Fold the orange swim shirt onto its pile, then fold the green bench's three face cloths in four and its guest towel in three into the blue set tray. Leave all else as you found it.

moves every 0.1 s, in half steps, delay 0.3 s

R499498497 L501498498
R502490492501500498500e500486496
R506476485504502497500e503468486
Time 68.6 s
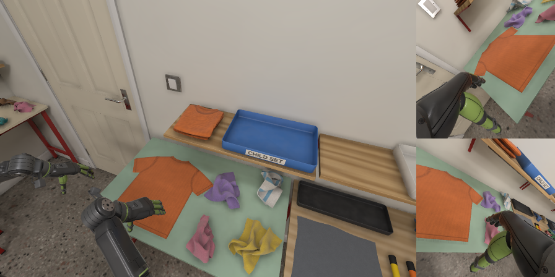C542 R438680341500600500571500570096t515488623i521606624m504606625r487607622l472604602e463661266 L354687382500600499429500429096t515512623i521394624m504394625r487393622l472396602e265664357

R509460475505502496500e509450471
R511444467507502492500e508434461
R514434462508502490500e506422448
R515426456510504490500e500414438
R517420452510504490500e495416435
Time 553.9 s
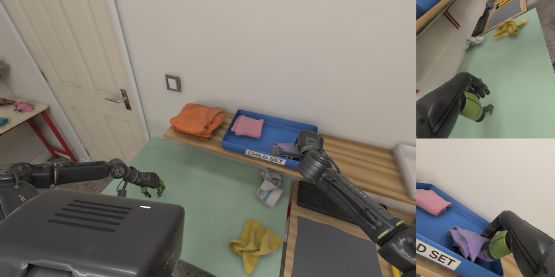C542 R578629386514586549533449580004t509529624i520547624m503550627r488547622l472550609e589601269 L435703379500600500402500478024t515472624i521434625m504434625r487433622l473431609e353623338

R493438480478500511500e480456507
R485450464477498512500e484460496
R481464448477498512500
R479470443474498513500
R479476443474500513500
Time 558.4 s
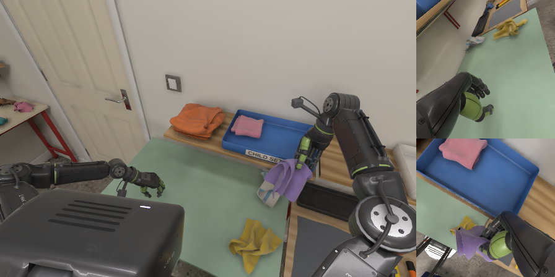C542 R568628361461578450530562573004t510528624i520546624m504548625r488547622l472550609e573592292 L435703379500600500402500478024t515472624i521434625m504434625r487433622l473431609e353623338

R500476496518500492500e513480468
R500470496524500490500e517482461
R502468497530500487500e520484456
R502466497531500485500
R500464496533500486500
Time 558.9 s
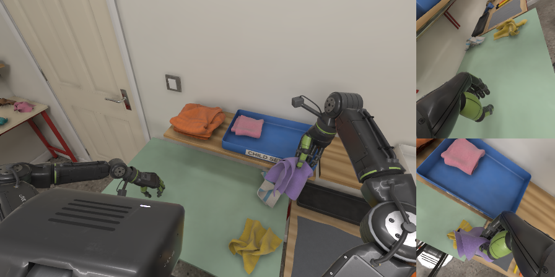C542 R568624361466585461533550580004t510528624i520546624m504548626r488547622l472550609e576588286 L435703379501600500402500478024t515472624i521434625m504434625r487433622l473431609e353623338

R499462497534500485500
R499464497534498485500
R500466500533498486500
R507472513533500486500
R514478528535500487500
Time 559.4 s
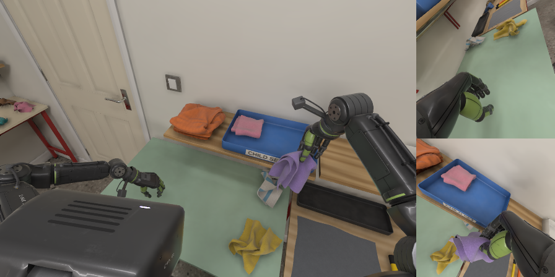C542 R568614362481598492537515591004t510529624i520547624m503549626r488547622l472550609e582586272 L435703379500600500402500478024t515472624i521434625m504434625r487433622l473431609e353623338

R517482539535500487500e507504488
R517484539535500487500
R515484538535500487500
R517486539535500487500
R520492550532500488500
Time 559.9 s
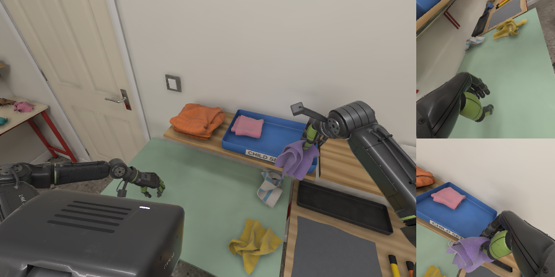C542 R573609372494597522537481591004t510530624i520548625m503550627r488547622l472550609e584587267 L435703379500600500402500478024t515472624i521434625m504434625r487433622l473431609e353623339

R524500564529500489500
R527508575529502489500e494514536
R528510577528502491500e491516541
R531512577526500490500e490522547
R531514577525500491500e487526552
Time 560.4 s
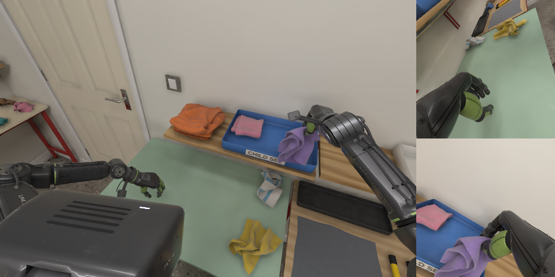C542 R579609388504589546534456583004t510531623i520549625m503551627r488547622l472550609e585591271 L435703379500600500402500478024t515472624i521434625m504434625r487433622l473431609e353623338

R531520577520500493500e481528558
R532524575515500494500e476530564
R530524569512502495500e471530564
R525520562511502497500e468528562
R519514547508502498500e470524550
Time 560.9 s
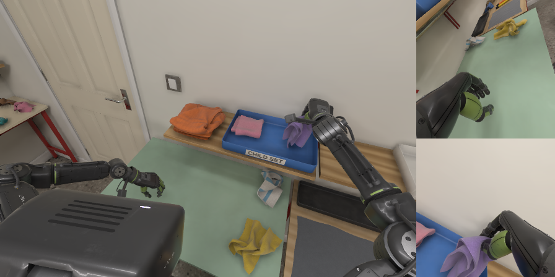C542 R588614410510578561530439573004t510532623i520550625m503552628r488547622l472550609e581597286 L435703379500600500402500478024t515472624i521434625m504434625r487433622l473431609e353623338

R516508532508502498500e476518539
R510502515e486512522
hold
hold
hold
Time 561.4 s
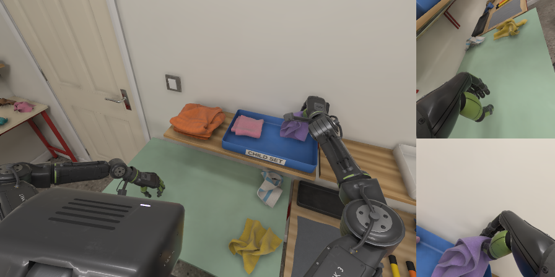C542 R593618422512574566529434569004t510532623i520550625m503552628r488547622l472550609e575602297 L435703379500600500402500478024t515472624i521434625m504434625r487433622l473431609e353623338

hold
R500514500499500497500
R499526497500500496500
R491524475499502497500
R484514450499502497500
R480504436501502498500
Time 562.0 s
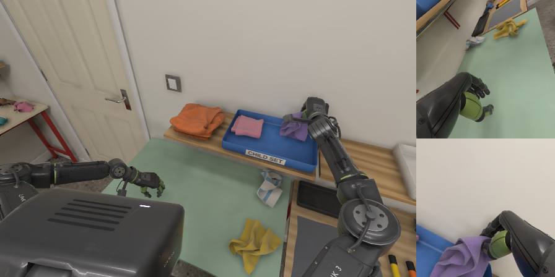C542 R592620422513574566528433569004t510532623i520550625m503552628r488547622l472550609e575604297 L435703379500600500402500478024t515472624i521434625m504434625r487433622l473431609e353623338

R480502434
R478504437500500500500e530504450
R478506442
R482504451
R486502463
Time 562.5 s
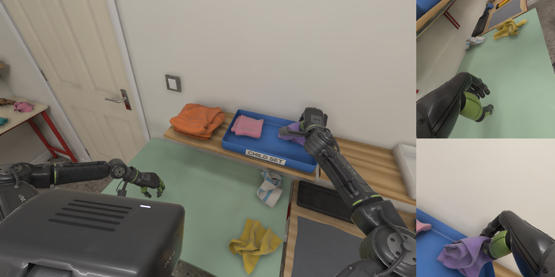C542 R586623406516573566528433568004t510532623i520550625m503552628r488547622l472550609e585607283 L435703379500600500402500478024t515472624i521434625m504434625r487433622l473431609e353623338

R492500477
hold
hold
hold
hold
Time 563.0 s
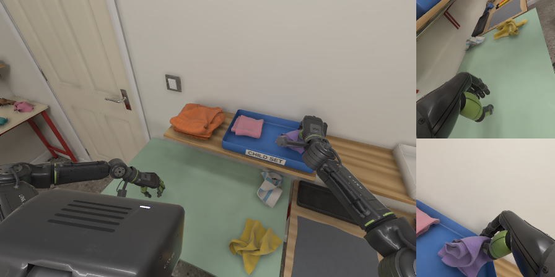C542 R584624400515574566528433569004t510532623i520550625m503552628r488547622l472550609e588608276 L435703379500600500402500478024t515472624i521434625m504434625r487433622l473431609e353623338

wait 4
R502506501495502502500
R503514506487502502500
R503522511480502503500
R504528514475504504500
R505528516474504506500
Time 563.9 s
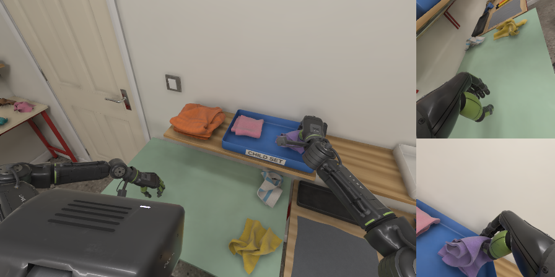C542 R584626400515577562529437572004t510532623i520550625m503552628r488547622l472550609e588607278 L435703379500600500402500478024t515472624i521434625m504434625r487433622l473431609e353623338

R507528520474504506500e468476544
R509528521474502506500
R509524521474502506500
R510526524472502505500
R509524525475502504500
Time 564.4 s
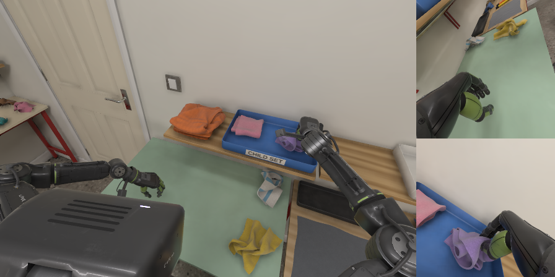C542 R586634405512589543534455583004t510531624i520549625m503551627r488547622l472550609e581601288 L435703379500600500402500478024t515472624i521434625m504434625r487433622l473431609e353623338

R509522521480502503500
R506516515486502501500
R504510505
hold
R504504497500500500500
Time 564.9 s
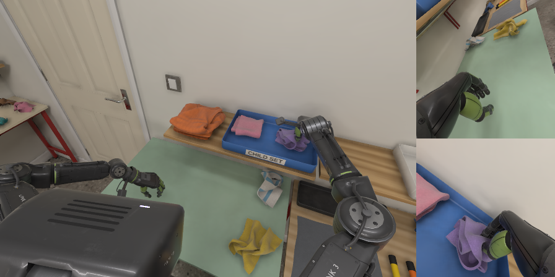C542 R588640411509597522537477590004t510531624i520548625m503551627r488547622l472550609e570604302 L435703379500600500402500478024t515472624i521434625m504434625r487433622l473431609e353623338

hold
hold
R504500497t506521493l500500501
R505496496t506512497i500498499m501501498r499509501l498508502
R503490495t505493501i501520503m500516500r498524502l497524503
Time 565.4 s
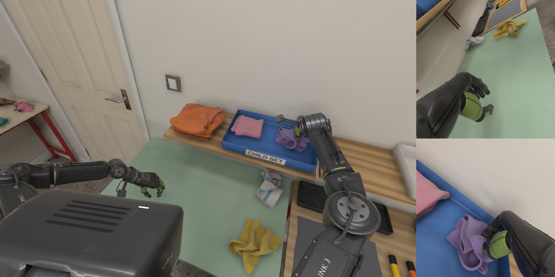C542 R588641411508597521537478590004t510531624i520548625m503550627r488547622l472550609e569604303 L435703379500600500402500478024t515472624i521434625m504434625r487433622l473431609e353623338

R503486495t505480501i501529502m501531499r499531500l500532500
R501482494t504477501i500532499r501523499
R500480491t502479499i500519498m501515499r502510498l502512498
R499484490t500492499i500509498m500507499r501508499l502507498
R499488493t500499500l501504499
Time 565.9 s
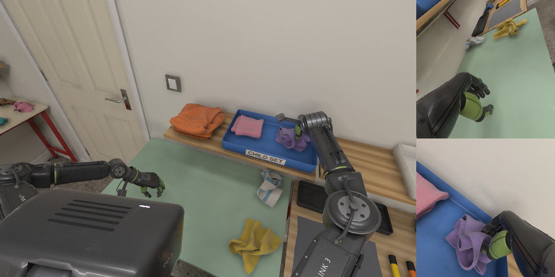C542 R588639411508598520537478590037t515519625i521570627m504573627r486574623l470577611e569603303 L435703379500600500402500478024t515472624i521434625m504434625r487433622l473431609e353623338

Rt499503500i500501500
hold
hold
hold
R498486492t500506500i500495500m500495500r500495500l500495500
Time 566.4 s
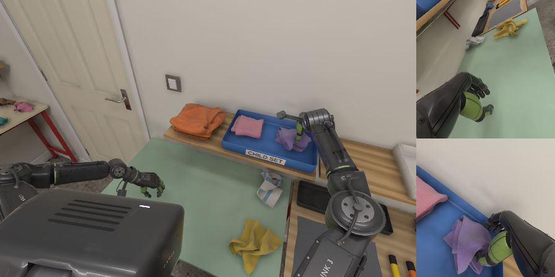C542 R588636410509597521537478590060t515509624i521585625m504584625r488585622l472587609e570602302 L435703379500600500402500478024t515472624i521434625m504434625r487433622l473431609e353623338

R496472486
R494458483503500499500t500506500i500495500m500495500r500495500l500495500
R492454477t500499500i500499500m500499500r500495500l500495500e504472484
R491464467496500503500t500505500i500497500m500499500r500495500l500495500
R492478457488502505500t500502500i500497500m500497500r500498500l500499500
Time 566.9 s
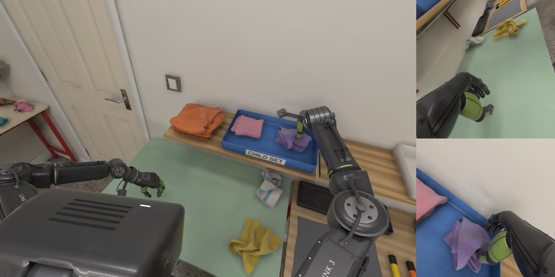C542 R587631409509597521537477590050t515515624i521580625m504580625r488580622l472581609e571600300 L435703379500600500402500478024t515472624i521434625m504434625r487433622l473431609e353623338

R493488450484500505500t500507500i500496500r500497500l500498500
R492490449483500506500t500499500i500499500m500499500r500500499l501500500
R493494455484500507500t500499500m500499500r500501500l500501500
R493494467488500505500l500502500
R497496480
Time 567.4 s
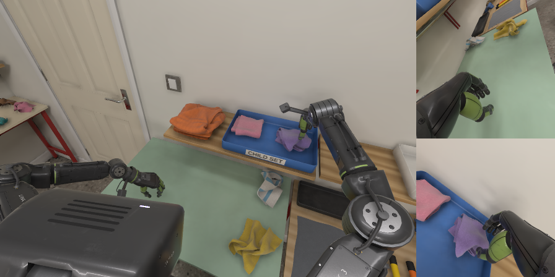C542 R584625396505599510538489592043t515518624i521576625m504577625r488575621l473577609e574594294 L435703379500600500402500478024t515472624i521434625m504434625r487433622l473431609e353623338

hold
hold
hold
R500498496500494500500t500505500i500495500m500495500r500495500l500495500
R498498495499486497500
R497498494501480494500t500505500i500495500r500495500l500495500
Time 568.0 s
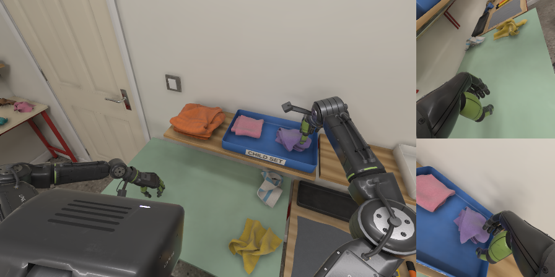C542 R584625393503600507538493592044t515517624i521577625m504576625r488576622l472579609e574593292 L435703379500600500402500478024t515472624i521434625m504434625r487433622l473431609e353623338

R493496492502474492500t500502500i500499500m500499500r500498500
R492496489500470491500t500508498i500496499m500498499
R492496489501466489500t500502500i500498500m500499500e509504491
R491496491501464489500t500507499i500495500m500497500
R494496490501464489500t500497501i500501500m500500501
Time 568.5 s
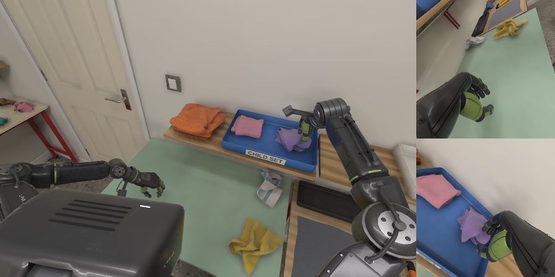C542 R583625392507599508522491597033t515522624i521571625m504571625r488571622l472573609e577595290 L435703379500600500402500478024t515472624i521434625m504434625r487433622l473431609e353623338

R492498489500464491500i500502500m500501500
R491496491500466491500
R493496492501466489500
R493498492501464489500
R494504494502466488500
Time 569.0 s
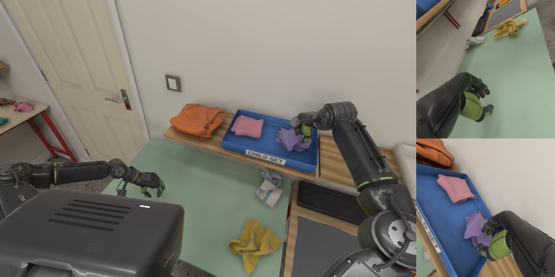C542 R581624391514598511487490599030t515524624i521570625m504570625r488571622l472573609e579597288 L435703379500600500402500478024t515472624i521434625m504434625r487433622l473431609e353623338

R494508499503466486500
R493510501503466486500
R495512502503466486500e496508511
R495512502503466486500
R495510502503468486500
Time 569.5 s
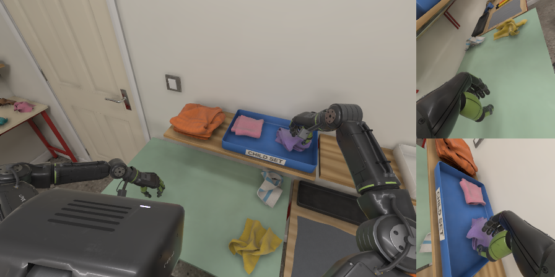C542 R579625390521596519455492589032t515524624i521570625m504571625r488571622l472573609e580601289 L435703379500600500402500478024t515472624i521434625m504434625r487433622l473431609e353623338

R495510502503470486500
R497508501504472489500
R498506499503478490500
R498504499501484494500
R498500499
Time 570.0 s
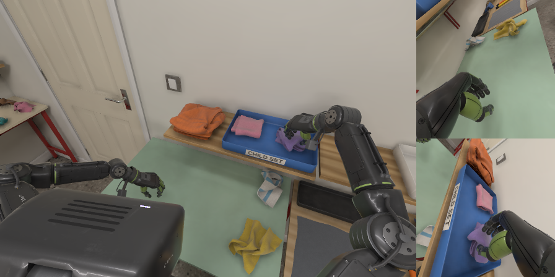C542 R578629392526592530429498570032t515524624i521570625m504571625r488571622l472573609e579604291 L435703379500600500402500478024t515472624i521434625m504434625r487433622l473431609e353623338

R499500497
hold
hold
hold
hold
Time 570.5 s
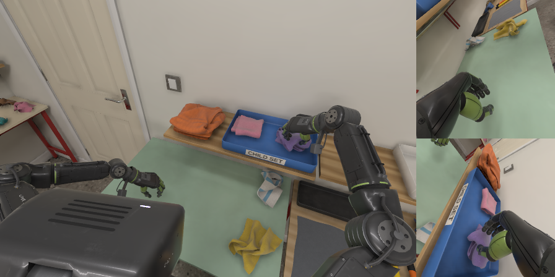C542 R577630393527591532424500565032t515524624i521570625m504571625r488571622l472573609e579604292 L435703379500600500402500478024t515472624i521434625m504434625r487433622l473431609e353623338

hold
R500496496
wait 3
R501500498t500498500i500502500m500502500r500502500l500502500
R501506498501500498500
R500510500t500498500
R500510500
R500508500
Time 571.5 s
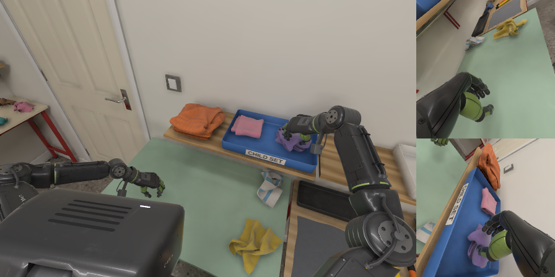C542 R578631393527591532424500565035t515522624i521572625m504572625r488573622l472574609e579605292 L435703379500600500402500478024t515472624i521434625m504434625r487433622l473431609e353623338

R500508500
R500510500
R500510500
R501508498
R501508498
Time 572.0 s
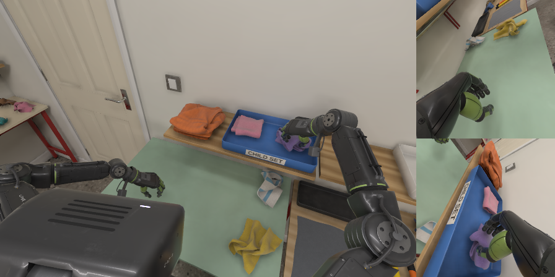C542 R578634394527591532424500565036t515522624i521572625m504573625r488573622l472575609e579606292 L435703379500600500402500478024t515472624i521434625m504434625r487433622l473431609e353623338

R500510500
R500510500
R500508500
R501508498
R501508498
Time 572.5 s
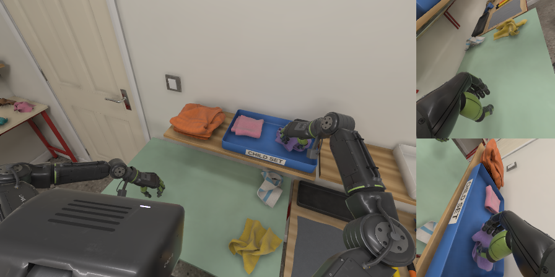C542 R578637394527591532424500565036t515522624i521572625m504573625r488573622l472575609e579608293 L435703379500600500402500478024t515472624i521434625m504434625r487433622l473431609e353623338

R501510498
R500510500
R501510498
R501510498e499500497
R501510498
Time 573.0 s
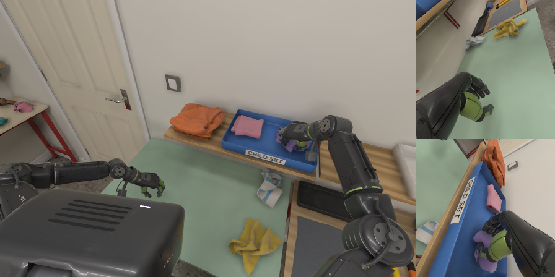C542 R578640395527591532424500565036t515522624i521572625m504573625r488573622l472575609e580609293 L435703379500600500402500478024t515472624i521434625m504434625r487433622l473431609e353623338

R498508499
R498510499
R501508498
R501508498
R501506498
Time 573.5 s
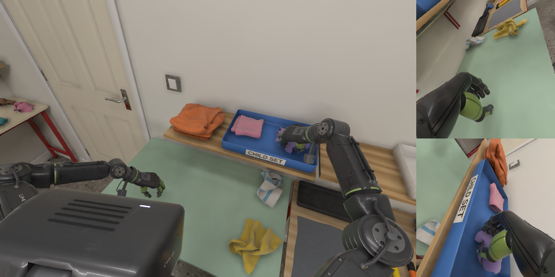C542 R578643395527591532424500565036t515522624i521572625m504573625r488573622l472575609e580610293 L435703379500600500402500478024t515472624i521434625m504434625r487433622l473431609e353623338

hold
R500500496
hold
hold
Rt500503500i500498500m500498500r500497500l500498500
